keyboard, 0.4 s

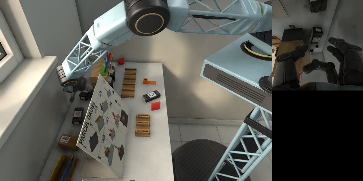R -325 702 809, -9 79 60, -98 -17 8, 62, tips 0 -43 176, 30 43 178, 0 43 178, -30 -25 119. Base. Camera 840, 0 67 74, 100 0 0

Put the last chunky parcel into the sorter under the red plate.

> a3 f27 w11 i2 e2 l1 x1
